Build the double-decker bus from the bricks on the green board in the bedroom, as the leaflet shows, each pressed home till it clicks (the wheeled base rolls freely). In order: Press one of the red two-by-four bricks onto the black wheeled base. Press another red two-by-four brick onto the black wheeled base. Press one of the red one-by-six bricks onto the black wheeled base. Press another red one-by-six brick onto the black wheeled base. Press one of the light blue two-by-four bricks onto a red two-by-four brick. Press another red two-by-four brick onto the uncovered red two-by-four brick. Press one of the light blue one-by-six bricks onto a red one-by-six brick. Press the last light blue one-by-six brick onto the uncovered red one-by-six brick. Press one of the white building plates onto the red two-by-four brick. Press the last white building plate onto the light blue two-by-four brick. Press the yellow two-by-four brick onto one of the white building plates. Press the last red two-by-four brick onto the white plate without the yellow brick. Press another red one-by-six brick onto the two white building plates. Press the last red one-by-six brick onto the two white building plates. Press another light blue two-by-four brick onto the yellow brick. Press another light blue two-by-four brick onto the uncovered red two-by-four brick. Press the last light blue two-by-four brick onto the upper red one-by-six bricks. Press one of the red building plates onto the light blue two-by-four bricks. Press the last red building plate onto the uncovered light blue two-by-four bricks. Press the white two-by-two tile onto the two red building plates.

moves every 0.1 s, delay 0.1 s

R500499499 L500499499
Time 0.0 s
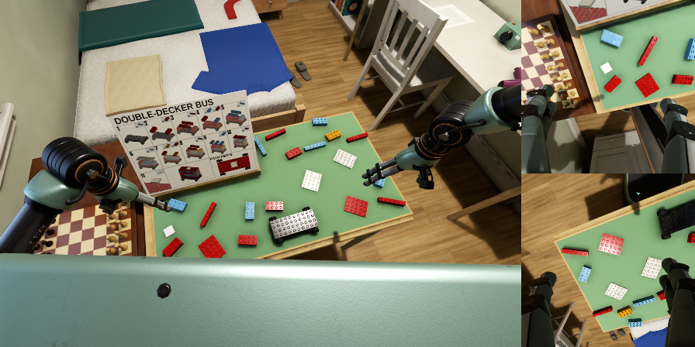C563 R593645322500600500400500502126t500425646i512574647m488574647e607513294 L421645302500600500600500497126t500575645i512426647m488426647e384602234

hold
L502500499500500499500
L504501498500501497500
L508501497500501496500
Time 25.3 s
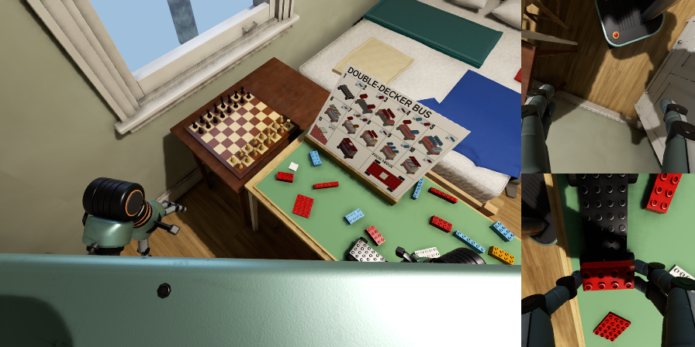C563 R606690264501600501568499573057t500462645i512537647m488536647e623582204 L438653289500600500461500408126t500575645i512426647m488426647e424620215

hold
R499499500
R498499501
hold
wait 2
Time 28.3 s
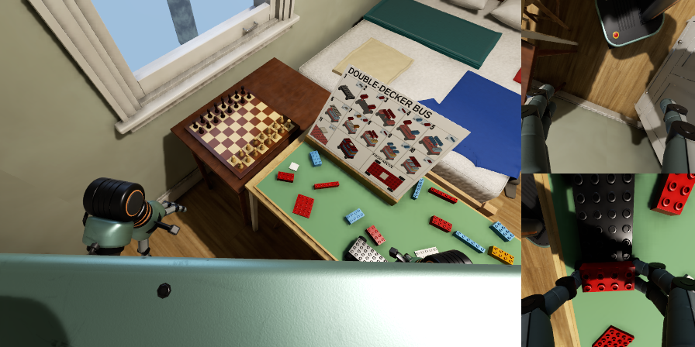C562 R606698265500600501568499573057t500462645i512536646m488536646e615593202 L438653289500600500461500408126t500575645i512426647m488426647e425620215

R503504497
R502504497
hold
hold
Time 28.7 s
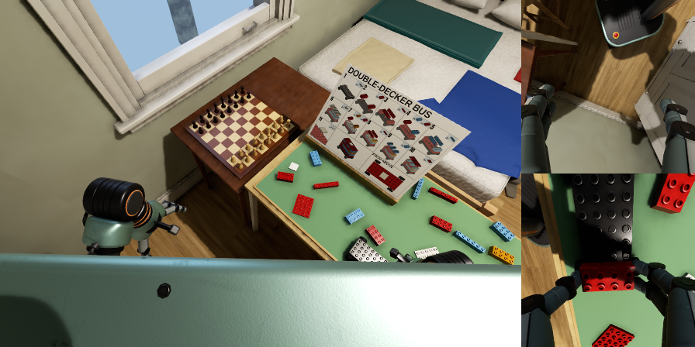C563 R605698264500600500569500573057t500462645i512536646m488536646e615592201 L438653289500600500461500408126t500575645i512426647m488426647e425620215

hold
R501502498t500525494i500480497m500480497
R501500498t500509499i500493500m500493500
Rt500499500i500501500m500501500
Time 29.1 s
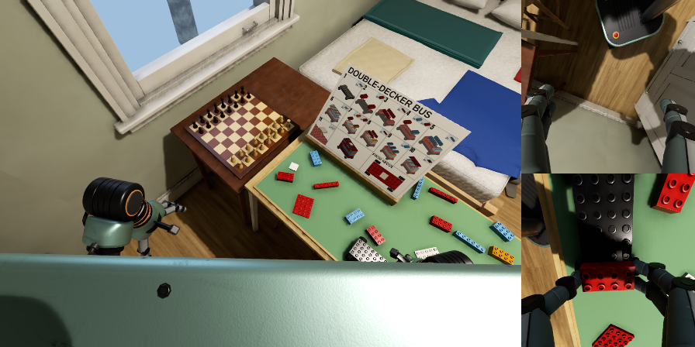C563 R606698264500600500569499573057t500462645i512536646m488536646e615592201 L438653289500600500461500408126t500575645i512426647m488426647e425620215

R500499499t500498500i500502500m500502500
R500492499t500497500i500503500m500503500
R500483501t500496500i500503500m500503500
R499474506500494500500t500488500i500512500m500512500
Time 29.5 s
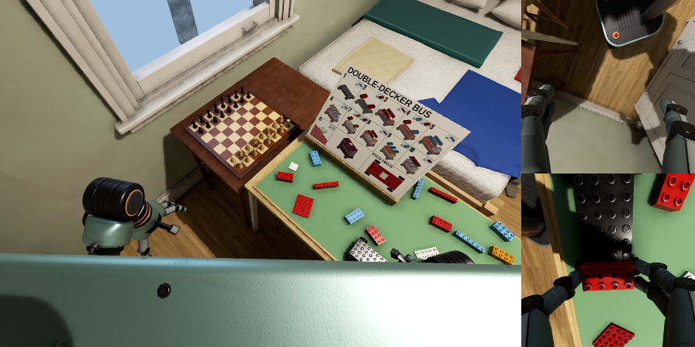C563 R605697264500600500569500573062t500459645i512539646m488539646e616590201 L438653289500600500461500408126t500575645i512426647m488426647e424620215

R498471511500488500500
R496479518500480500500t500492500
R495491523500476500500i500504500m500504500
R495498526500473500500
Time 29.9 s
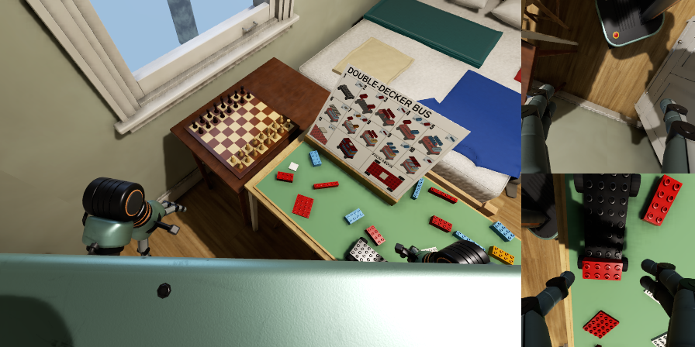C563 R605687268500600500556500583084t500448645i512549646m488549646e625581207 L437653289500600500461500408126t500575645i512426647m488426647e424620215

R495500526500472500500
R495502526500472500500
R495504526500472500500
R496505526500472500500
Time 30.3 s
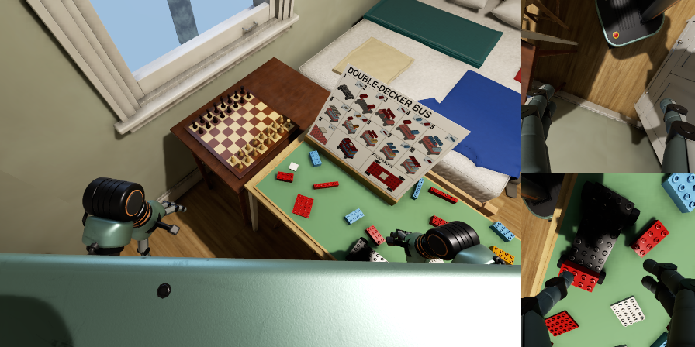C563 R603687279500600500521500598086t500448645i512551646m488551646e618593209 L438653289500600500461500408126t500575645i512426647m488426647e424620215

R496506526500472500500
R496507526500472499500
R495509525500473499500
R496511523500475500500
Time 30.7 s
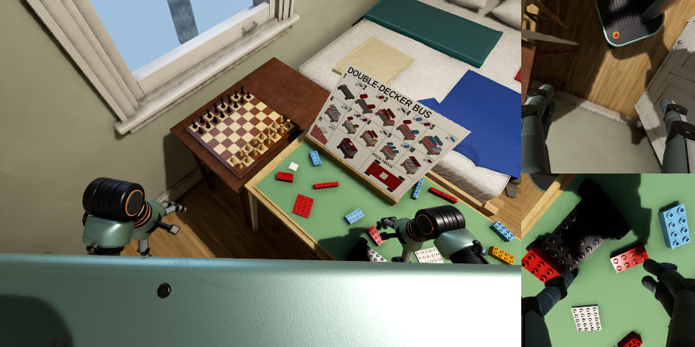C563 R602690289500600500482500598086t500448645i512551646m488551646e609605215 L438653289500600500461500408126t500575645i512426647m488426647e424620215

R497511518500480500500
R498511512501486500500
R498510507501492500500
R499506502500497500500
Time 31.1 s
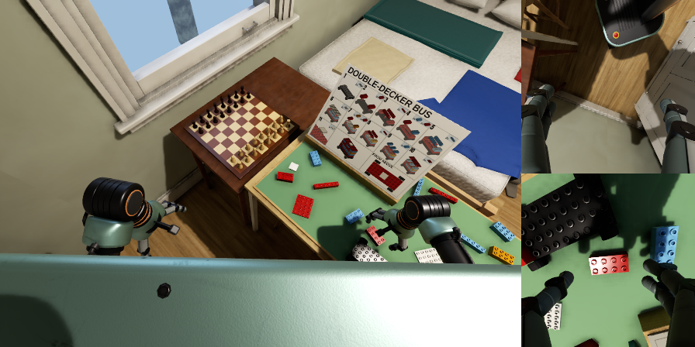C563 R600695298500600500452500588086t500448645i512551646m488551646e600614222 L438653288500600500461500408126t500575645i512426647m488426647e424620214

R499501500500499499500
hold
hold
hold
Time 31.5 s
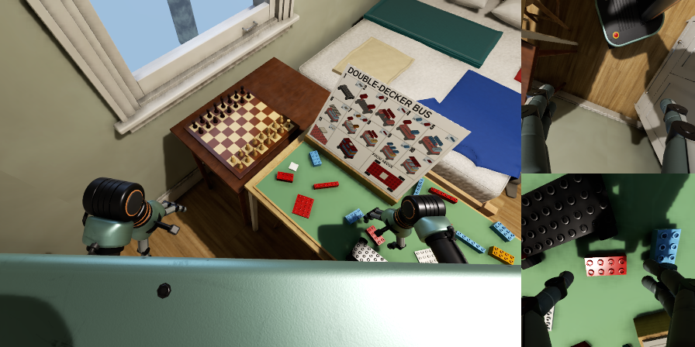C563 R600696298500600500451500587086t500448645i512551646m488551646e599614222 L438653289500600500461500408126t500575645i512426647m488426647e424620215

hold
R501500499
hold
hold
hold
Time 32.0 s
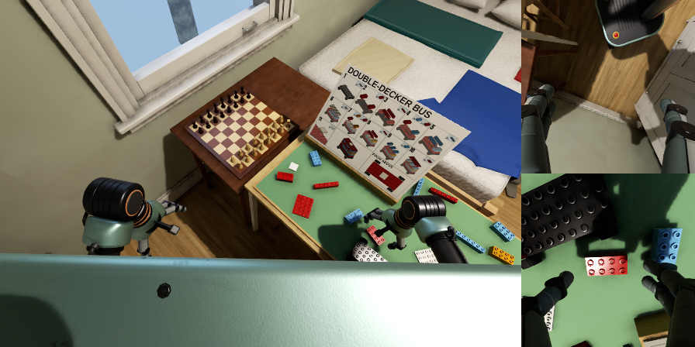C563 R600696298500600500451500587086t500448645i512551646m488551646e600614222 L438653289500600500461500408126t500575645i512426647m488426647e424620215

R500506498
R501513498
R500517498
R500516499
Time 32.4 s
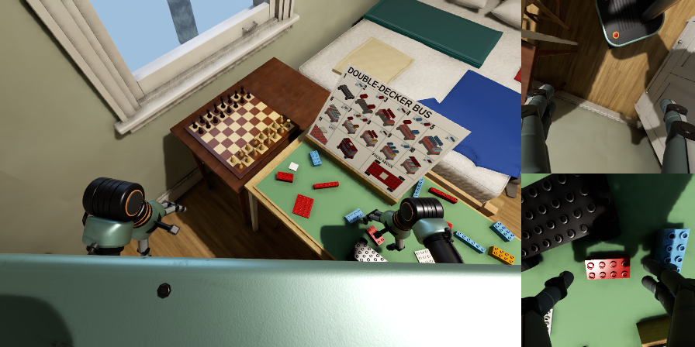C563 R601701298500600500451500587086t500448645i512551646m488551646e598615223 L438653289500600500461500408126t500575645i512426647m488426647e424620215

R500514499
R500509500
hold
R499501499
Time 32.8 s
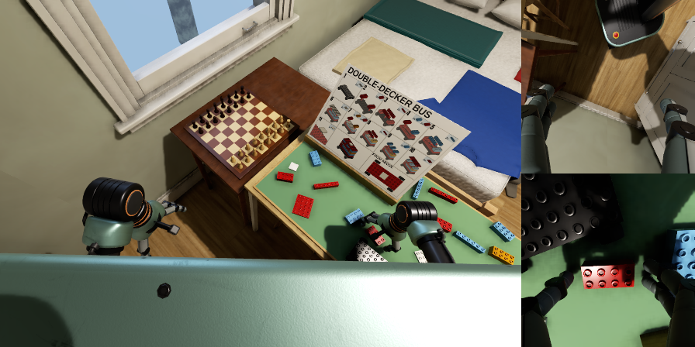C563 R601705298500600500451500587086t500448645i512551646m488551646e595617224 L438653289500600500461500408126t500575645i512426647m488426647e424620215

hold
hold
Rt500507500i500495500m500495500
R500499500t500508500
Ri500495500m500495500
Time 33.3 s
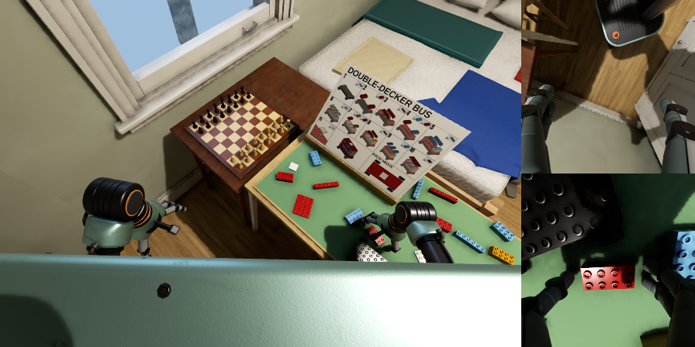C563 R601705297500600500451500587078t500452645i512548646m488548646e595617224 L438653289500600500461500408126t500575645i512426647m488426647e424620215

Rt500502500i500495500m500495500
Ri500495500m500495500
Ri500495500m500495500
Rt500502500i500495500m500495500
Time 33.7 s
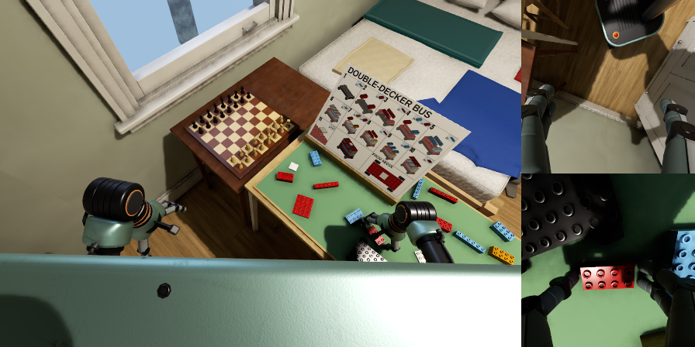C563 R601705298500600500451500587071t500455645i512543646m488543646e595617224 L438653289500600500461500408126t500575645i512426647m488426647e424620215

Rt500505500i500495500m500495500
Ri500495500m500495500
Rt500505500i500495500m500495500
Rt500505500i500495500m500495500
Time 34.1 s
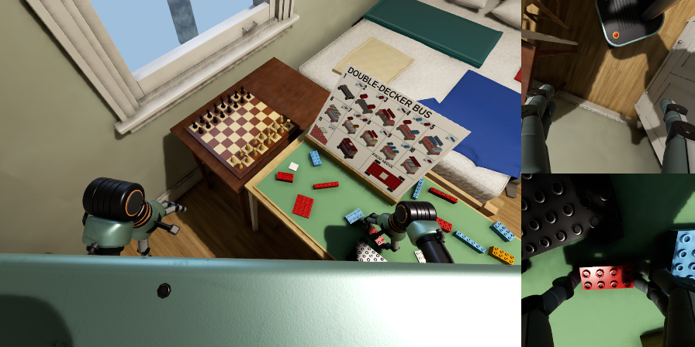C563 R601705298500600500451500587061t500459645i512537647m488537647e595617224 L438653289500600500461500408126t500575645i512426647m488426647e424620215

Rt500501500i500499500m500499500
Rt500512499i500492499m500492499
Rt500524495i500483497m500483497
Rt500534490i500475494m500475494
Rt500532491
Rt500532490i500473493m500473493
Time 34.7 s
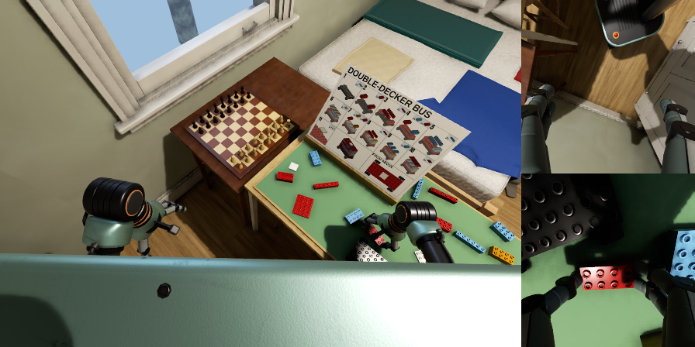C563 R601705298500600500451500587057t500462645i512537646m488537646e595617224 L438653289500600500461500408126t500575645i512426647m488426647e424620215

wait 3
R500498499
R499490499
R499480499500501500500
R495469497500508500500
R492463494500515500500
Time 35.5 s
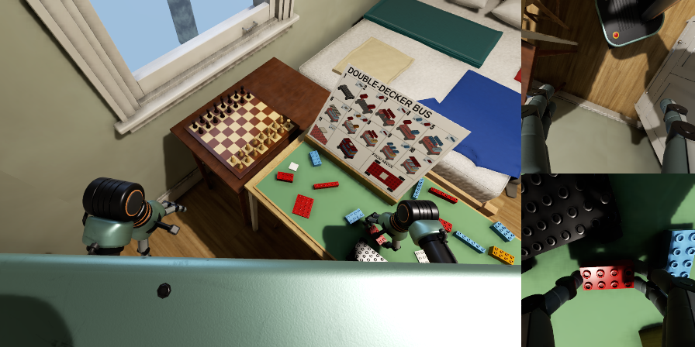C563 R601701297500600500451500587057t500462645i512536646m488536646e597616223 L438653289500600500461500408126t500575645i512426647m488426647e424620215

R487467492500523500500
R485475490500528500500
R483483489500532500500
R483489490501533500500
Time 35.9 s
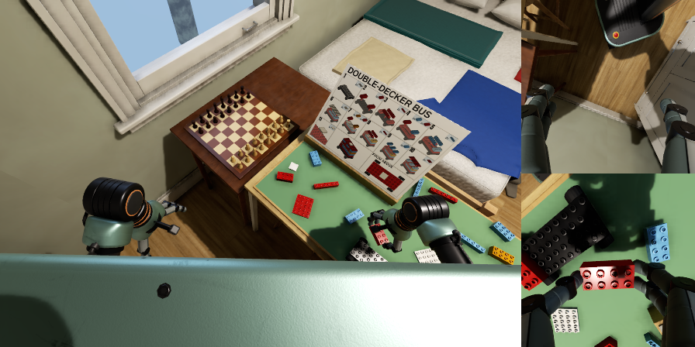C563 R595688294501600500484500599057t500462645i512536646m488536646e602611217 L438653289500600500461500408126t500575645i512426647m488426647e424620215

R482493490501533501500
R483496489500532500500
R482499489500533500500
R482502489500533500500
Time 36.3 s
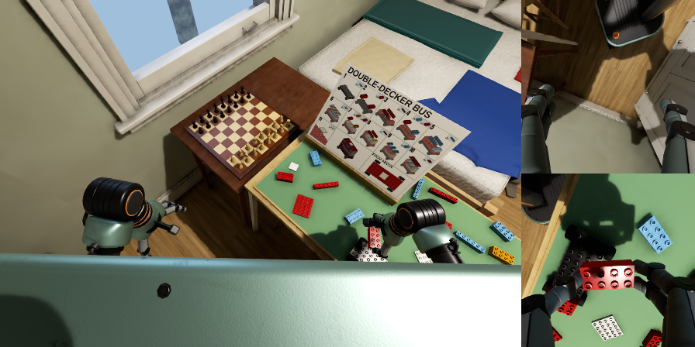C563 R589686291501600501524499597057t500462645i512536646m488536646e599612213 L438653289500600500461500408126t500575645i512426647m488426647e424620215

R484505490500529500500
R487508492500525500500
R491509494501517500500
R495509496501510500500
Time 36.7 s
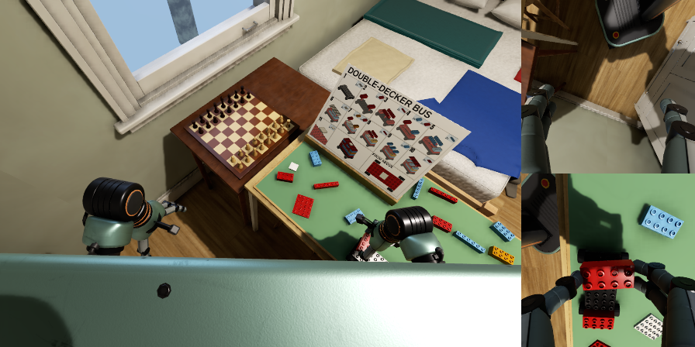C563 R583688287501600500562499579057t500462645i512536646m488536646e591614209 L438653289500600500461500408126t500575645i512426647m488426647e424620215

R498506498500504500500
hold
hold
hold
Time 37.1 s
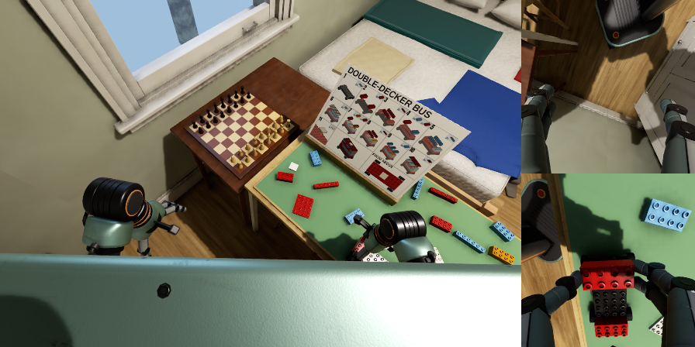C563 R582690286501600501569499573057t500462645i512536646m488536646e588615208 L438653289500600500461500408126t500575645i512426647m488426647e424620215

R502507498
R503514497
R503513497
R501507499
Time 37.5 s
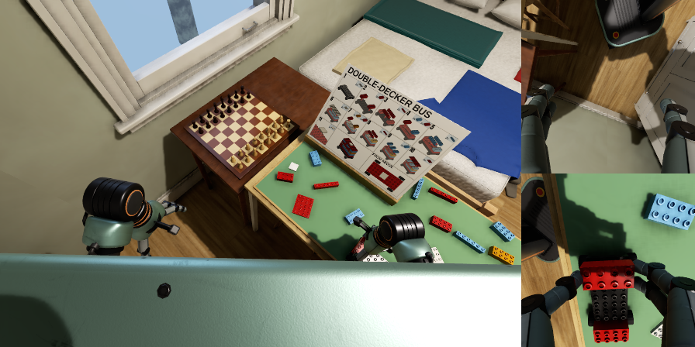C563 R582694285501600500568499573057t500462645i512536646m488536646e587615208 L438653289500600500461500408126t500575645i512426647m488426647e424620215

hold
hold
hold
R500501500
R500502500
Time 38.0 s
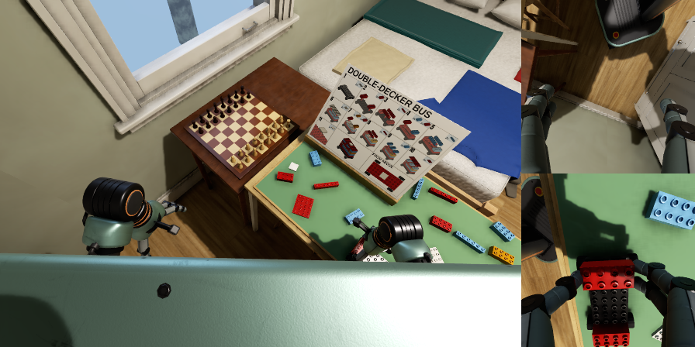C563 R583695285501600501568499573057t500462645i512536646m488536646e587616209 L438653289500600500461500408126t500575645i512426647m488426647e424620215

R500502500
R499502500
R499503500
R500504500
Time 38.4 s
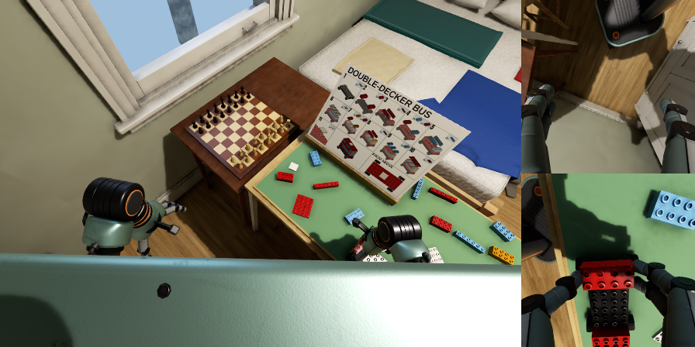C563 R582696286501600501568499573057t500462645i512536646m488536646e586616209 L438653289500600500461500408126t500575645i512426647m488426647e424620215

R500505499
R501508499
R501510499
R501511498
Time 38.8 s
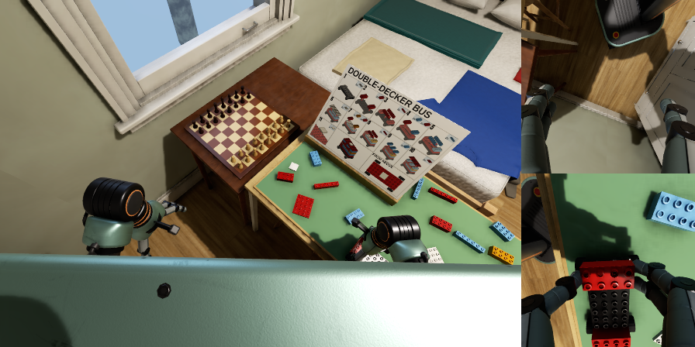C563 R583697286501600501568499573057t500462645i512536646m488536646e586617210 L438653289500600500461500408126t500575645i512426647m488426647e425620215

R501511498
R502512498
hold
R502511497
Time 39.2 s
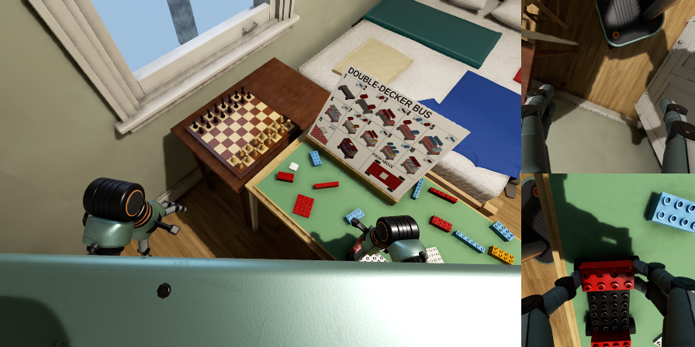C562 R583698287501600501568498573057t500462644i512536646m488536646e586617211 L438653289500600500461500408126t500575645i512426647m488426647e425620215

R502508497
R502504497
hold
R501504498499501501500
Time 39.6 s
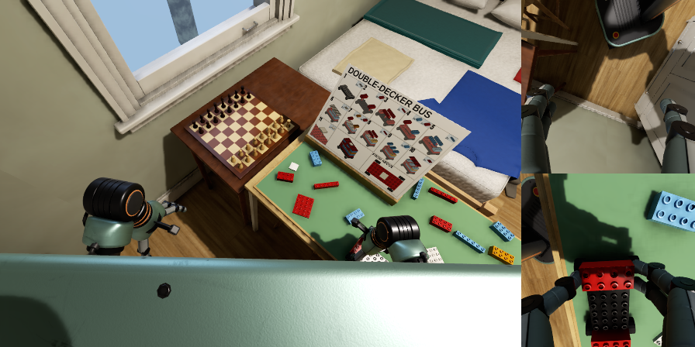C563 R583698286501600501568499573057t500462644i512536646m488536646e586617210 L438653289500600500461500408126t500575645i512426647m488426647e425620215

hold
R500505498499500500500
hold
hold
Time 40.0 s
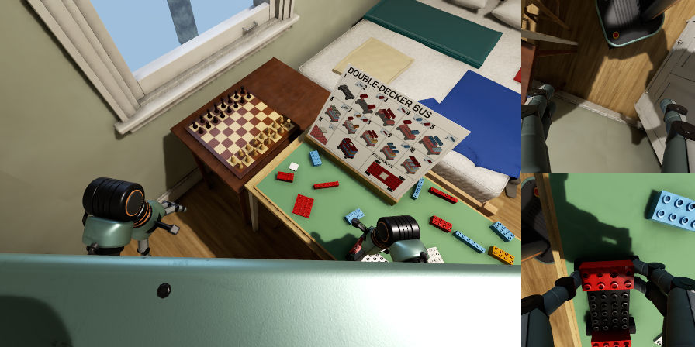C563 R583698286501600501569499573057t500462644i512536646m488536646e586617210 L438653289500600500461500408126t500575645i512426647m488426647e425620215

hold
R501502498t500525495i500481497m500481497
R501500498t500509499i500493499m500493499
R501500498t500499500i500501500m500501500
R500499498t500498500i500502500m500502500
